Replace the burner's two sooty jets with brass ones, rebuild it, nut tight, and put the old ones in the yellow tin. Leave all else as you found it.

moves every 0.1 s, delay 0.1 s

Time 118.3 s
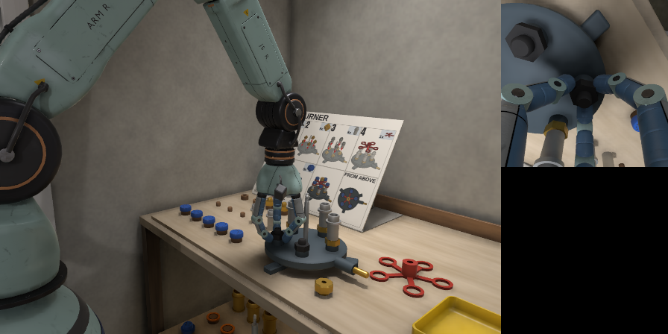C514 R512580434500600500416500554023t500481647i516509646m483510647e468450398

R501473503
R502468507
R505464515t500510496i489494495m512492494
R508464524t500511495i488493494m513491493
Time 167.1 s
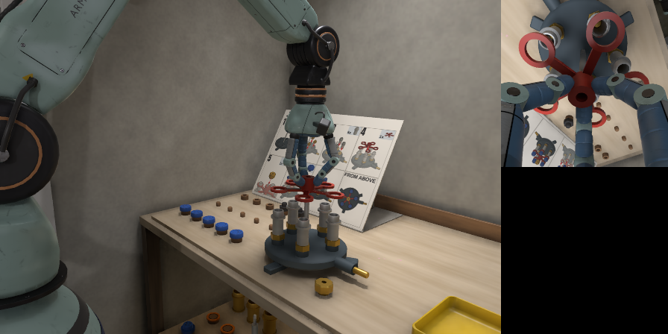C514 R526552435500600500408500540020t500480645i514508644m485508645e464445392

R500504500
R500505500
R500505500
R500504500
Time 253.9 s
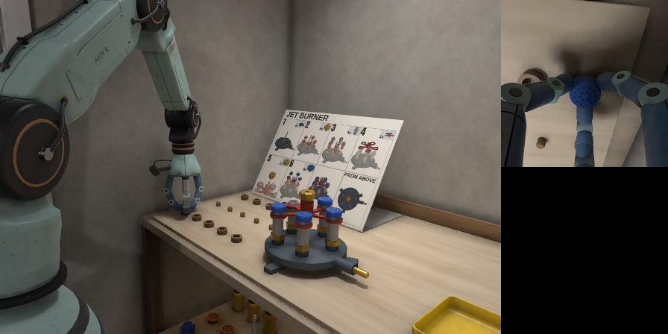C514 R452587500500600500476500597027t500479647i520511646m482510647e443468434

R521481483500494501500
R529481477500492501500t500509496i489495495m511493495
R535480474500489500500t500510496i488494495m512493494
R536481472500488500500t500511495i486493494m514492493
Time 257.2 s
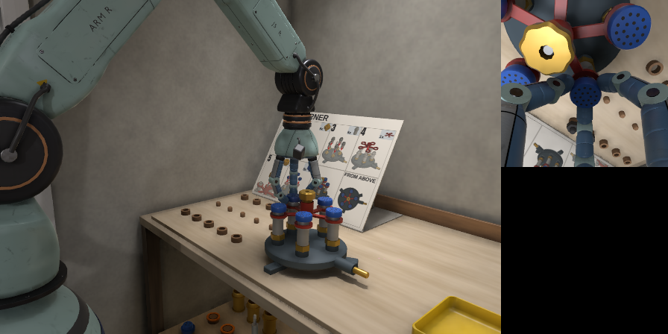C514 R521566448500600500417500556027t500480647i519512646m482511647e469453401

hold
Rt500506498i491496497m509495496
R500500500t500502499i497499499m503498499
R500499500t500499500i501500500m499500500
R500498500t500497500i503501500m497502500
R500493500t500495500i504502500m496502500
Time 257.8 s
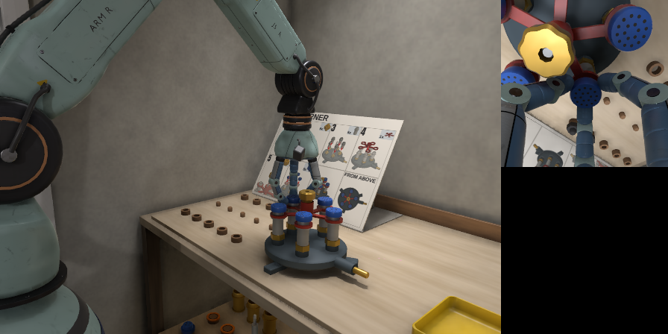C514 R521566448500600500417500556030t500478647i521512647m480512647e469452401

R500487502t500492500i507504500m493504500
R502481512500502500500i504502500m495503500
R505481525500503500500t500498500i501500500m498501500
R508496538500504500500i498499500
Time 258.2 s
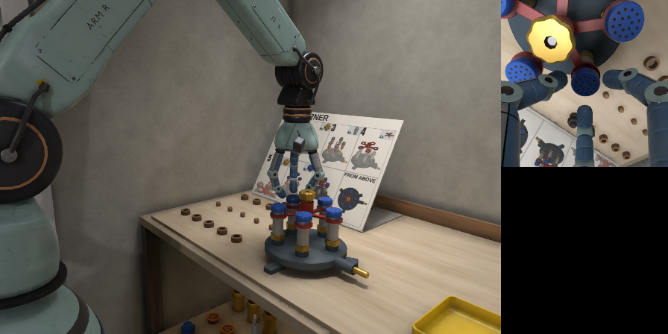C514 R522559452500600500418500557043t500471647i526515647m475515647e468452402

R510514545500505500500m502499499
R511526547500505500500t500501500
R510532545500505499500
R509535542500505499500
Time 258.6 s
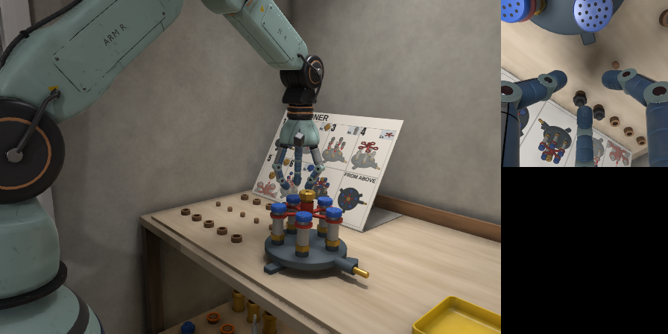C514 R526566471499600499422500563040t500472647i524514647m476514646e474467415

R508535540501505500500
R507531534501504500500
R506525527501503499500
R503515515
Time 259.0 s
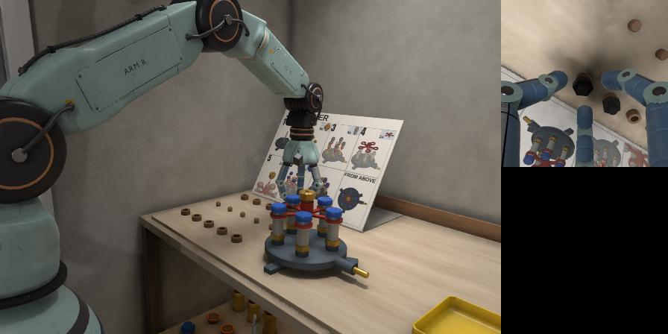C514 R529579487499600499427500568040t500472647i524514647m476514646e479486426

hold
hold
hold
R501507500
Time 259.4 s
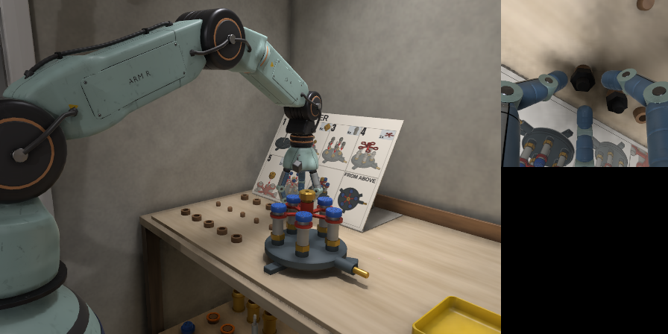C514 R529582489500600500427500568040t500472647i524514647m476514646e479487427

R502514500t500501500i499499500
R502516500t500504499i495497498m504497499
R501515500t500502500i498499500m502499500
R500509500t500504499i495497499m504497499
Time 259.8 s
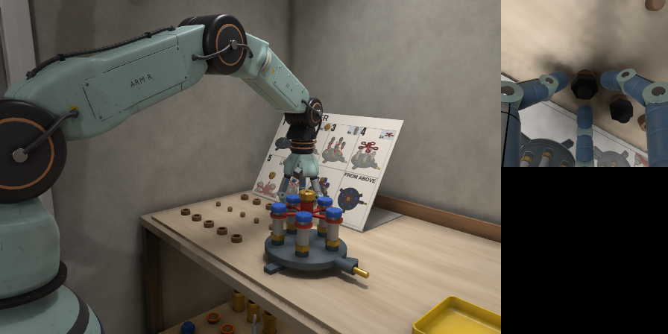C514 R530587489500600500427500568035t500474646i522513646m478513646e480491428

Rt500499500i501500501m500500501
Rt500499500
Rt500504501i497498501m503498501
Rt500504500i496498500
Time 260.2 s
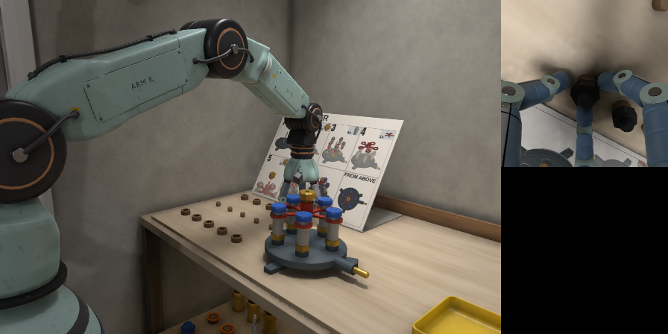C514 R530589489500600500427500568032t500476647i521512647m479512647e480491428

Rt500505500i495497500m505497500
Rt500505500i495497500m505497500
Rt500505500i499500499m501500499
Rt500503498i495497497m505497497
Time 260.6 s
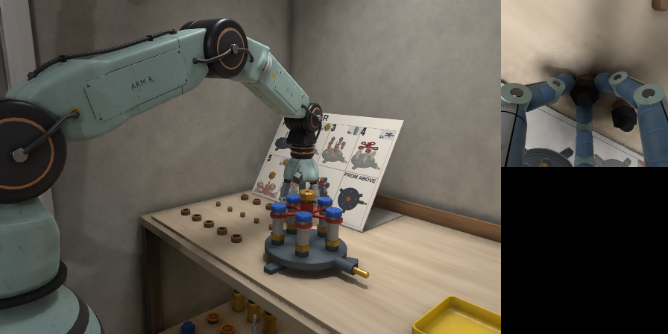C514 R530589489500600500427500568025t500480647i518510648m482510648e480491428

Rt500506496i489494494m511494494
Rt500509495i485491492m515491492
Rt500510496m515492493
Rt500510496
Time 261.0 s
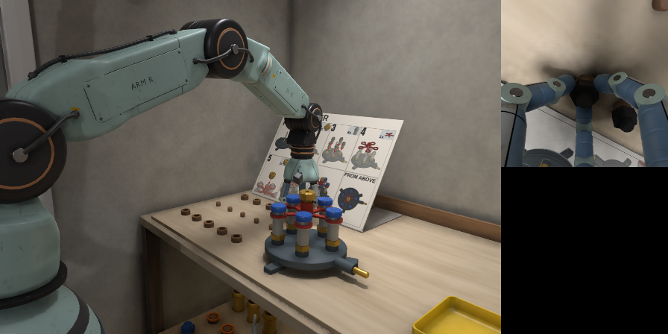C514 R530589489500600500427500568023t500481646i517509646m483509646e480491428

hold
hold
R500490500
R500480499
R502472495500501500500
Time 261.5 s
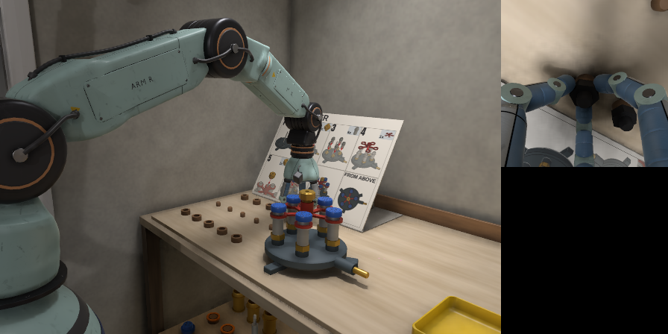C514 R530586489500600500427500568022t500481646i517509646m483509646e479489427

R505467488500502500500
R507463479500505500500
R510461471500507500500
R513466464499507501500
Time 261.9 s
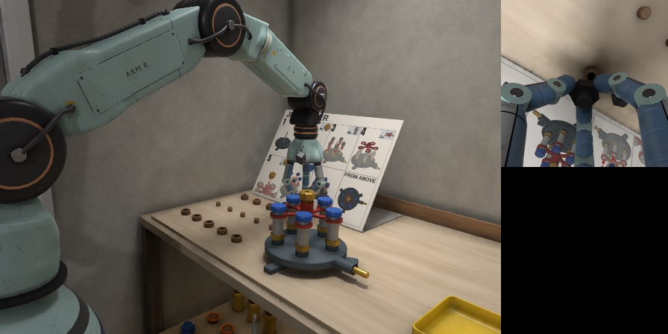C514 R532571482501600501431500572022t500481646i517509646m483509646e478476420

R514473460499507501500
R516480456500508500500
R517486453500508500500
R517492452499507500500
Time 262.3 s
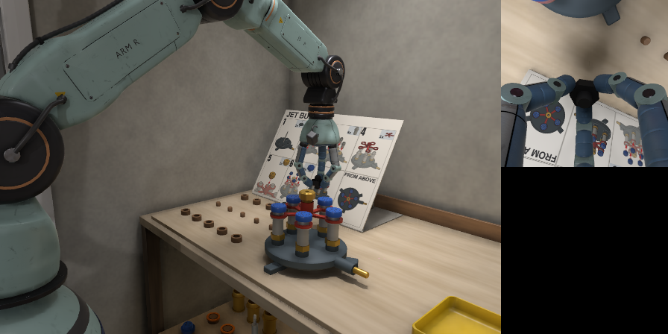C514 R539560464500600501440500580022t500481646i517509646m483509646e479465409

R517495452499507500500
R517499452499507500500
R517502452500507500500
R518504452500508500500
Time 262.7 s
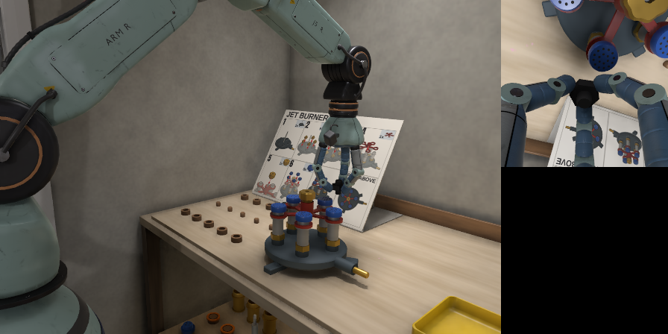C514 R547559443500600500449500586022t500481646i517509646m483509646e481460399

R517506453499508500500
R517508452499508500500
R516509452499507500500
R517511452500507500500
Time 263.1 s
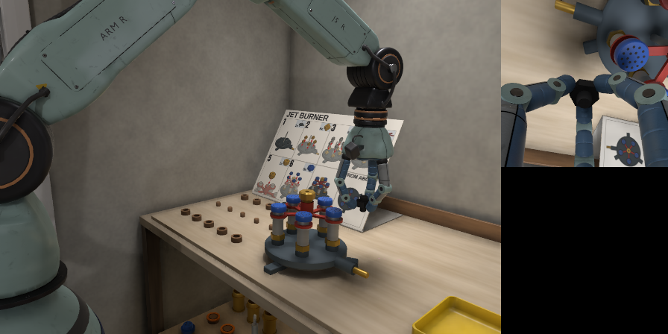C514 R555562422500600500459500591022t500481646i517509646m483509646e484460390

R517512453500508500500
R517513453499508500500
R517513454499507500500
R516513454500507500500
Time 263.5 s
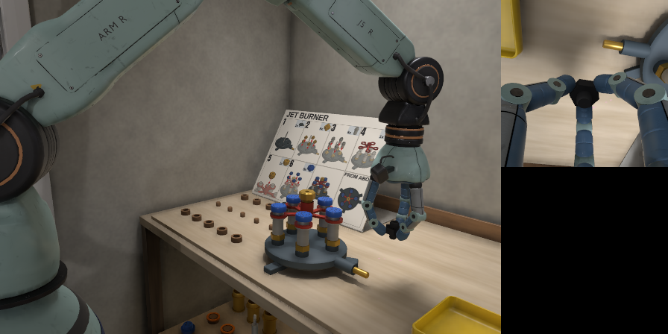C514 R562568401500600500470500595022t500481646i517509646m483509646e490463382

R516514454500508499500
R516515454499508499500
R517516454499507500500
R516516455500507500500
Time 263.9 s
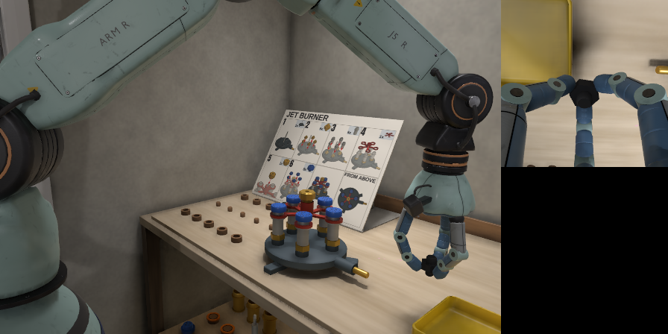C514 R570574381500600500481500598022t500481646i517509646m483509646e497468374

R516515455500507499500
R514512462500505499500
R510509472
R505505485499501500500
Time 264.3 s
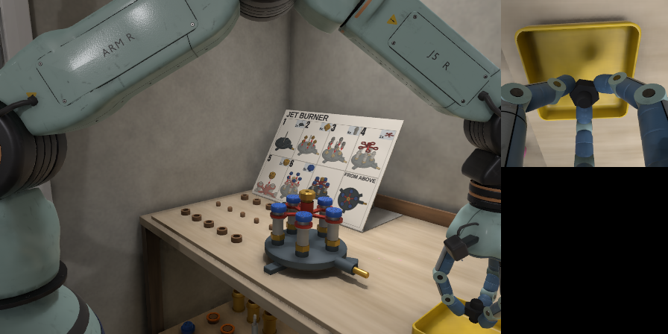C514 R577580363500600501489499599022t500481646i517509646m483509646e502475365

hold
hold
hold
R498508500
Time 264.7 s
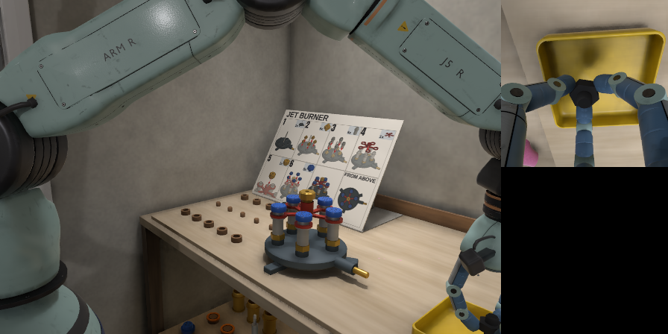C514 R577581360500600500490500600022t500481646i517509646m483509646e503475365

R497516499
R498518499
R499514500
R499509500
